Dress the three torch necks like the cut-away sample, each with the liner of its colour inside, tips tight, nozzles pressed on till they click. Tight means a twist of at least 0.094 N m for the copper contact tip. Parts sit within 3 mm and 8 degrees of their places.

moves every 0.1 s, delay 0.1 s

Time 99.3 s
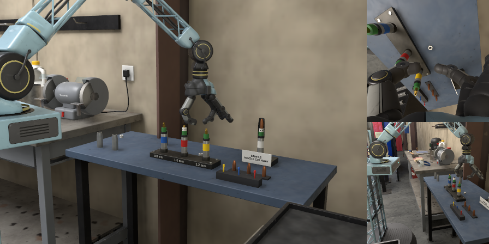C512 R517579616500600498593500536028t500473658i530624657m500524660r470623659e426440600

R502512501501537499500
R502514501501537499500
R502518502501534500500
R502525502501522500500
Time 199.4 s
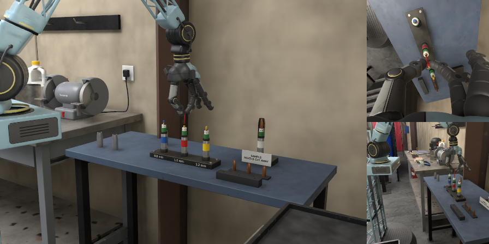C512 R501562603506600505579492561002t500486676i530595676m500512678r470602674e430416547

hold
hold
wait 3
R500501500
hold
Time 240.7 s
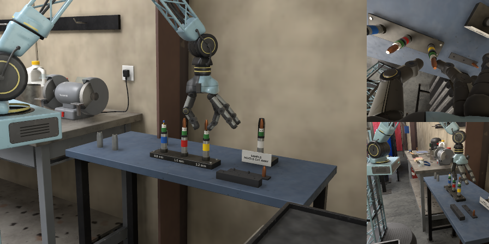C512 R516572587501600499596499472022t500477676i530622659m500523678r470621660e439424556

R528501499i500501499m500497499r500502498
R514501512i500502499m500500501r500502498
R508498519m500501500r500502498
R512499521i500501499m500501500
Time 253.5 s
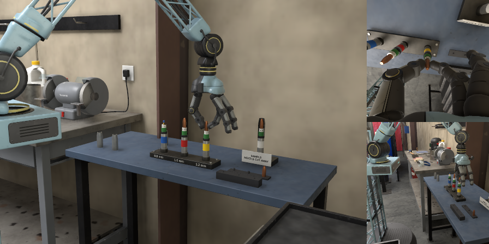C512 R521572590500600499583500445006t500483675i530595676m500513674r470594676e441427561

R501500499500530499500
R501500499500531499500
R500500499500530500500
R501500499500528500500
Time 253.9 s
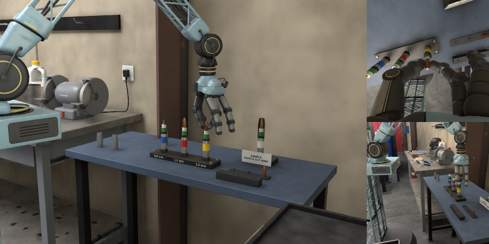C512 R521572590500600500554500416006t500484674i530595676m500513674r470594676e438427566

R501500499500525500500
R500500499499524500500
R500500499499523500500
R500500499500523500500
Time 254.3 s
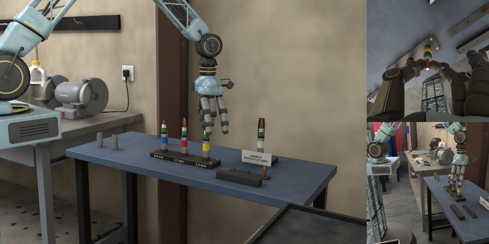C512 R521572590500600499519499402006t500484674i530595676m500513674r470594676e437428570

R500500499500522499500e498500505
R500500499500522500500
R500500499500518500500
R500500499500513500500
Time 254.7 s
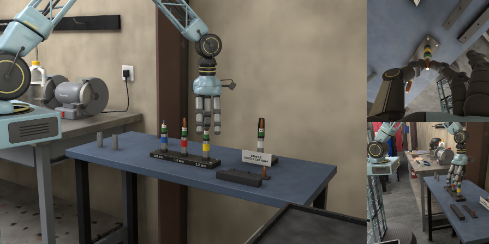C512 R521572590500600499494499400006t500484674i530595676m500513675r470594676e436428572

R500500499500508500500
R500500500500496500500
hold
hold
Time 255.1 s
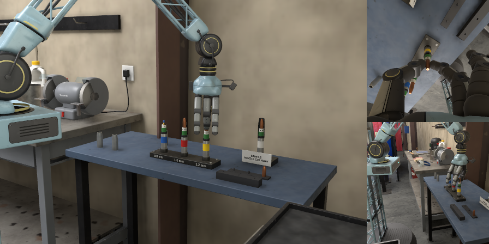C512 R521572590500600499494499400006t500484674i530595676m500513675r470594676e436428572

hold
hold
R499500499500504500500
R499500499500507500500
R499500499500509500500
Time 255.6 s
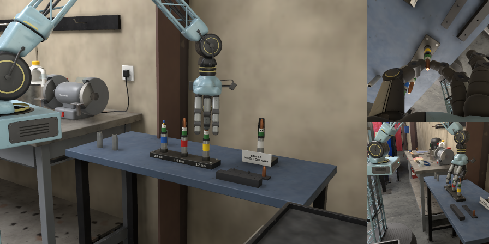C512 R521572590500600499490499401006t500484674i530595676m500513675r470594676e436428573

R499500499500509500500
R500500500500499500500
hold
hold
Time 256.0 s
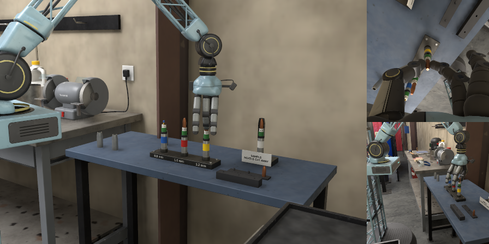C512 R522572590500600500488500401006t500484674i530595676m500513675r470594676e436428573

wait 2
R499500500500504500500
R499500500500508500500
R499500500500510500500
R499500500500510500500
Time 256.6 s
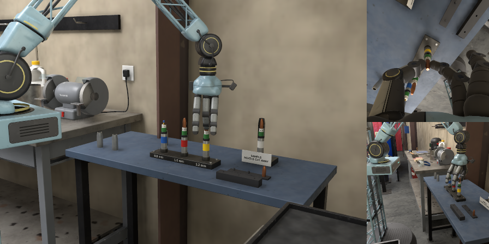C512 R522572590500600499482500402006t500484674i530595676m500513675r470594676e435428574

R499500500500511500500
R498500500500510500500
R498500500500506500500
R498500500500503500500
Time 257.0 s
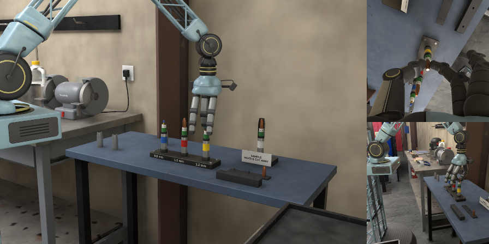C512 R522572590500600499469500405006t500484674i530595676m500513675r470594676e435428575

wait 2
Rt500516493m500479490
R498501500t500505498m500493497
Rt500499500m500500501
R498502500m500501500
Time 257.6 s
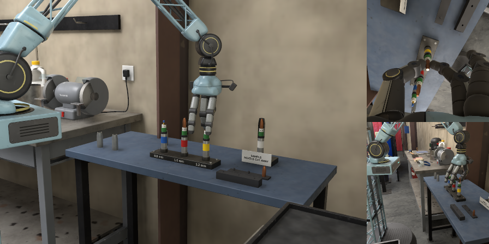C512 R522572590501600499468500405008t500483675i530595676m500514675r470594676e434428576

hold
R500500500m500499499
R500494500t500498500i500504498m500501500r500504498
R502490498t500496500m500503500
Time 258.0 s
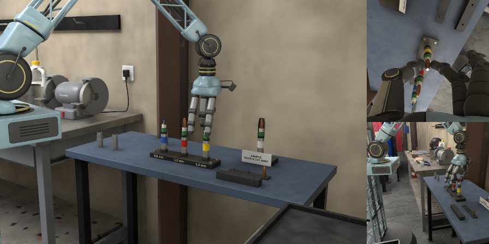C512 R521572590500600499467500405011t500481675i530596676m500516675r470595676e434428576

R509491493m500504500
R518498487t500497500i500506497m500503501r500506497
R529506479500499500500t500497501i500514492m500503502r500513493
R536511474500496500500t500497501i500516490m500503502r500520488
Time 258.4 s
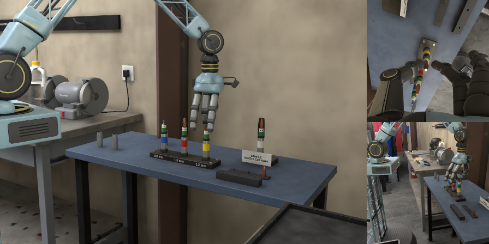C512 R526570586500600499468499405018t500478675i530602673m500519676r470600673e438430574

R535512474501481500500i500515490r500515491
R531512477501465499500i500511492m500502501r500510493
R526510479501455498500i500509493r500508494
R523508483501453498500t500499500r500507495
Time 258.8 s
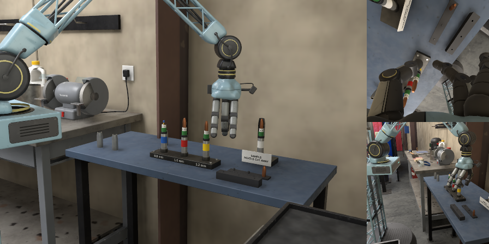C512 R540575577501600500500500400023t500476676i530620661m500522678r470619662e450436566

R520508485501453498500
R519508485500453498500i500502499
R518508485500453497500r500501499e518507468
R518508486500452497500
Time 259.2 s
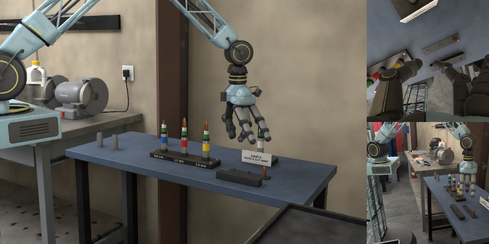C512 R548578570502600501562499421024t500475676i530625657m500522678r470623659e457439554

R518509486500451497500
R518509486500451497500i500502498
R519509486499451497500
R520510485499451497500
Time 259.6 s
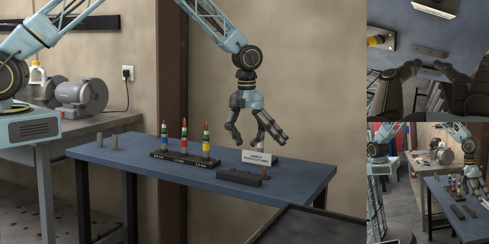C512 R555582565504600503598496478024t500475676i530623659m500522678r470623659e464443542

R521512485499451497500
R522513484499453497500
R519514485499461497500
R516516488499471497500
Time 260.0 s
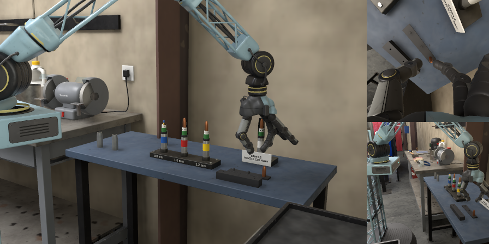C512 R565587558506600504587493549024t500475676i530623659m500522678r470623659e471451530

R510516493499483498500
R503515497
R500509501
R499504501
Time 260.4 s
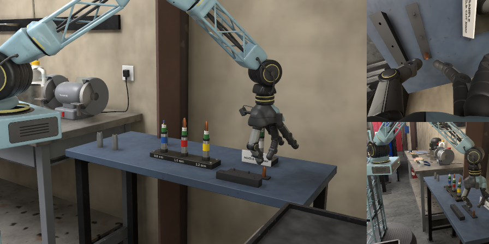C512 R567593556506600504578493562024t500475676i530623659m500522678r470623659e474455528

hold
hold
hold
R500508500
R501516500t500502500i500502498m500499500
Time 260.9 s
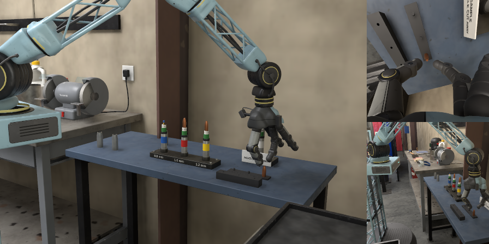C512 R567595556507600504578492562024t500475676i530623659m500522678r470623659e475456528

R500520500m500498500
R500517500t500504499i500499500m500493498r500499501e506510496
R499512500t500502500i500503498m500498500r500502498e504507496
R500507500t500504500m500497500e502504498
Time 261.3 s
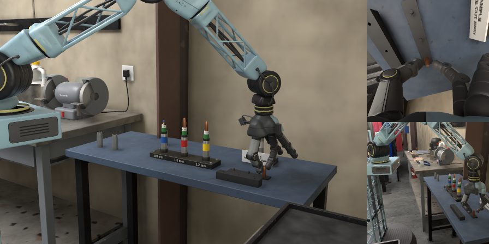C512 R567601556506600504578492562017t500478675i530620662m500518677r470622659e477460527

Rt500504500m500498501e500501500
Rt500504501m500497501
Rt500504500m500496500
Rt500505500m500495500
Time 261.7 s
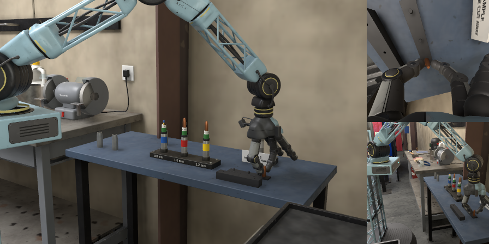C512 R568602556507600504578492562011t500482676i530623658m500516678r470622659e477460527

R500500500t500501500m500499500
Rt500503499i500500499m500495498r500501499
Rt500506497i500497503m500490495r500498502
R500497500t500507497i500493506m500488495r500494505
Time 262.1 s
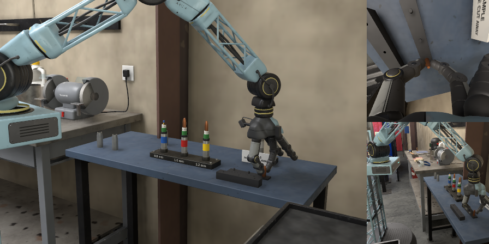C512 R568602556506600504578492562008t500483676i530620661m500514678r470620661e477460527

R500491500i500492506r500492507
R500483500t500507497i500491507r500492506
R500478500i500493505r500494505
R499472500i500494504r500494504
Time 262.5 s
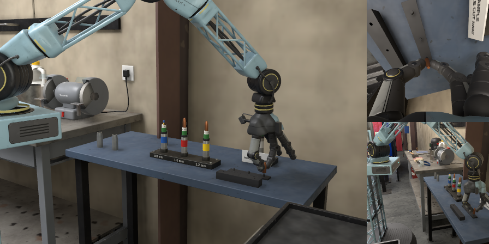C512 R568595556507600504578492562008t500484675i530610669m500514678r470611668e475457527

R497466501
R494460502i500496502r500498501
R491460503i500496502
R488464504i500495503
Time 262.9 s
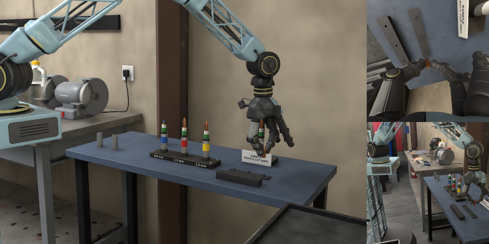C512 R565582557507600504578492562008t500484675i530605672m500514678r470603673e469448527

R486467506i500495503
R482471508
R479475509500499500500
R476479510500496500500
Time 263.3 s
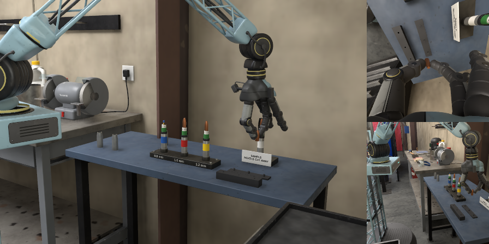C512 R559570560507600504578492562008t500484675i530601674m500514678r470603674e461439527

R473483511500492501500
R470486512499488501500
R468491513499485501500
R463494516499480501500
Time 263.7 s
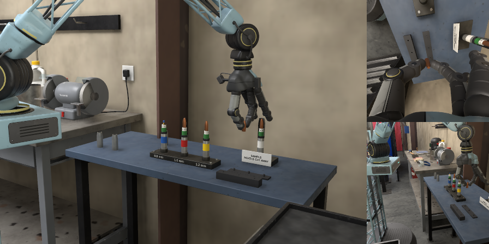C512 R545564565506600504565493575008t500484675i530600674m500514678r470603674e453431527

R457496518498474501500
R453497522498469501500
R451497526499465502500
R453497528499463502500e486489494
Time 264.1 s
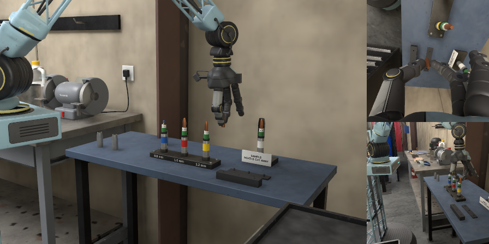C512 R529563573504600504533495594008t500484675i530600674m500514678r470603674e445424527

R455497529499462502500e489492495
R457497531499462501500e492494497
R459498533500462502500e494496499
R461498535500462502500e497498501
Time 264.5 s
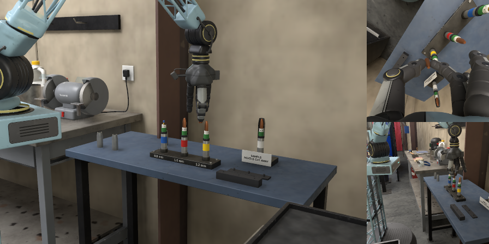C512 R509562587500600504474497596008t500484675i530600674m500514678r470603674e441421526

R461498537501462502500
R462497540501463502500
R462498542501465502500
R464499542501469501500
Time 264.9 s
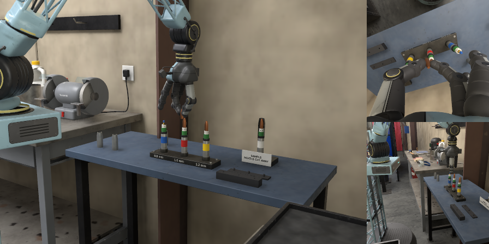C512 R495561601496600503434495575008t500484675i530600674m500514678r470603674e441421528

R466501539502474501500
R471502532502480501500
R478505525501486501500
R486508517501491501500
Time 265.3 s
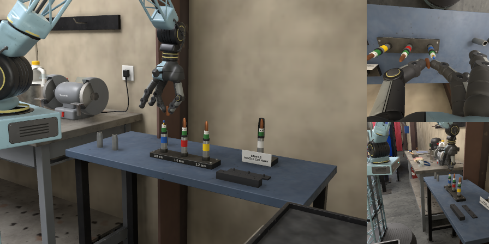C512 R483562615494600503414494550008t500484675i530600674m500514678r470603674e443423532

R492510509
R497508502
R499504500
hold
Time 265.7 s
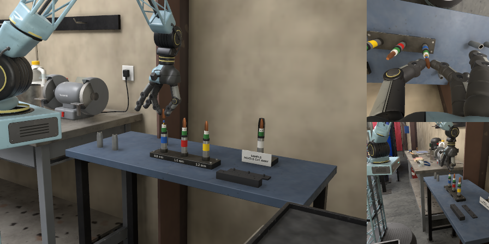C512 R481565616494600503413493548008t500484675i530600674m500514678r470603674e445424534

R500500500
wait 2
R501502500501499503500
R502504499501499505500
R503506499
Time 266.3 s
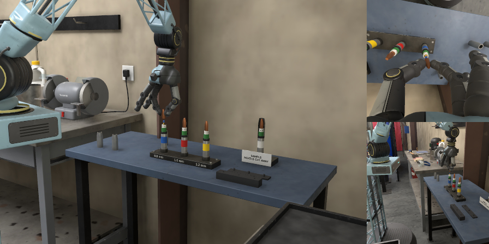C512 R481566617491600504413491548008t500484675i530600674m500514678r470603674e447426533

R501505500500500502500
R499505500
R500505499
R500505499
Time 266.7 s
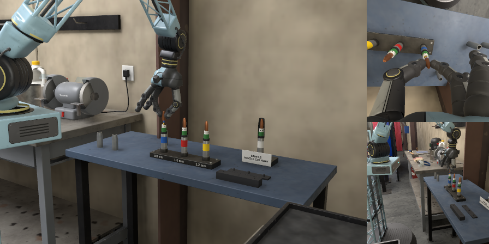C512 R482568616489599504413488548008t500484675i530600674m500514678r470603674e450428533

R499505500
R500505501
R501505500
R500500500
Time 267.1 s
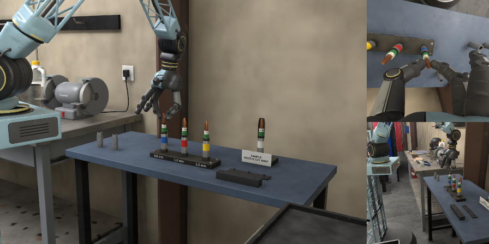C512 R482570616489599504413488548007t500484675i530600674m500515678r470603674e451429533

hold
hold
hold
hold
hold
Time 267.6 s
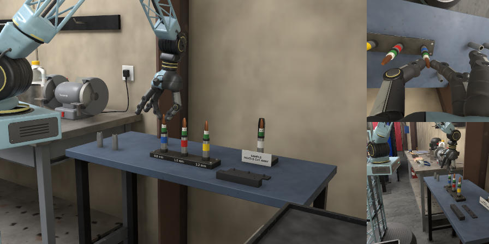C512 R482570616489599504413488548008t500483675i530600674m500514678r470603674e450429533

R501498500500504500500t500510496i500500499m500485494r500506496
R500498500500507500500i500501499
R500499500500511500500t500503499i500501500m500495498r500502499
R499500500500514500500t500499500m500501500r500499501
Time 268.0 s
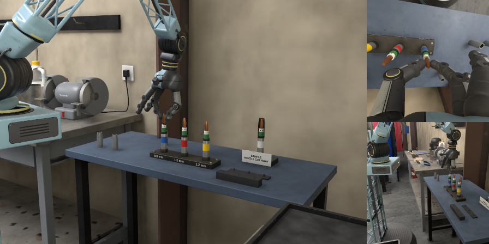C512 R482569616489599505416488553007t500483675i530601674m500514678r470604673e449428534

R500501499500515500500i500499501
R500502499500514500500t500499500m500501500
R500502500500511500500t500499500
R500502500500508499500t500496500i500503498m500503500r500503498
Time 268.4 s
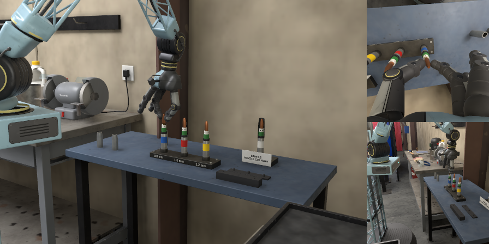C512 R482570616490599507428488569011t500482676i530601674m500516678r470603674e447426535

R498505500496504494500t500495500i500503498m500505500
R496508497492501490500i500506496m500504500r500506496
R496505491493500492500i500512492r500512492
R501501483497500496500i500514490r500512491
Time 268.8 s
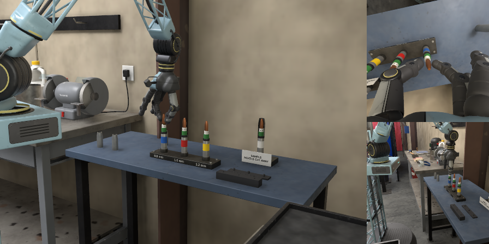C512 R481572615500600500431500573020t500477676i530608670m500521678r470609669e441423542

R507500489i500514489r500511492
R511500506i500510492r500509492
R517500514r500506495
R521500511
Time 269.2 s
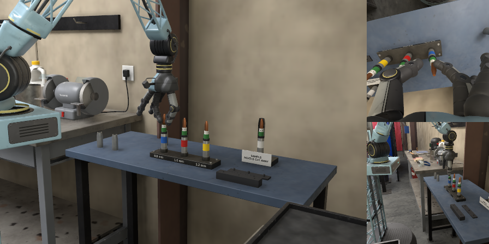C512 R484572614500600500431500573025t500477676i530621660m500526679r470621660e442423542

R505501515m500494498
R483500524m500493498
R475500516i500501499m500498499r500501499
R481500497i500502499m500500501
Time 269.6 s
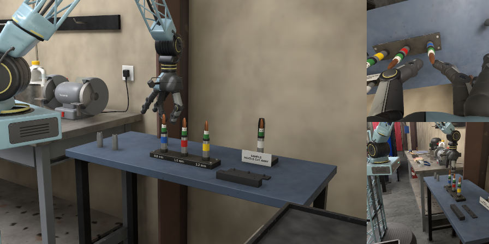C512 R483572621500600500432500573020t500477676i530622659m500520677r470623659e443424547

R483500487m500501501r500501499
R479500488
R494499484t500504499
R516499478t500506499
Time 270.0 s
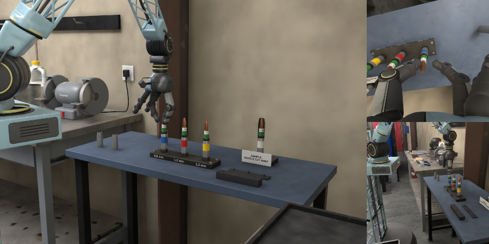C512 R476572617501600500432501573024t500473677i530624657m500521678r470624658e438421544

R524500485
R518500503t500501500e513509498
R517500513
R522500512t500499500
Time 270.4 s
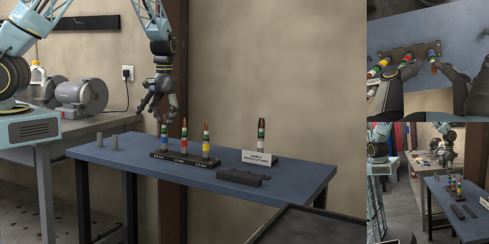C512 R484572615500600500431500573025t500478676i530624657m500526680r470624657e443424542

R506501516m500493498
R484500524m500492497
R475500515m500497499
R481500497m500501500r500501499
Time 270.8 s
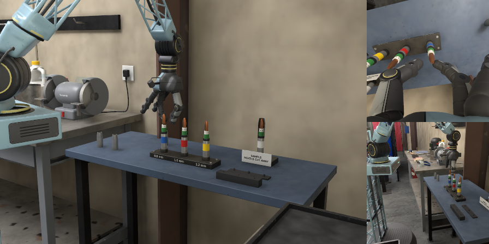C512 R483572621500600500432500573019t500477676i530624657m500520677r470624657e443424546

R483500487i500500499
R479500488
R494499484t500504499i500501499
R516499478t500506499
